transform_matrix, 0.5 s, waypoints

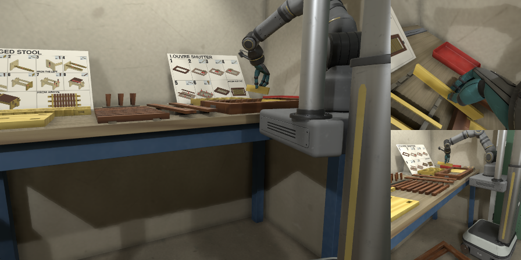R 561 39 887, 23 18 -96, 21 -97 -14, 2, tips 12 32 104, 18 47 105, 3 47 105. Base. Camera -605 500 893, 98 -13 -17, -14 -99 -2
matrix: 0.952 0.205 0.226 0.561 0.165 -0.969 0.184 0.039 0.256 -0.138 -0.957 0.887; gripper: 0.002; thumb: 0.012 0.032 0.104; index: 0.018 0.047 0.105; middle: 0.003 0.047 0.105
base: 0.000 0.000 0.000

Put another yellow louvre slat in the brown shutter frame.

matrix: 0.976 0.159 0.150 0.443 0.066 -0.869 0.490 -0.037 0.208 -0.468 -0.859 0.880; gripper: 0.000; thumb: 0.013 0.042 0.102; index: 0.017 0.041 0.103; middle: 0.003 0.045 0.104
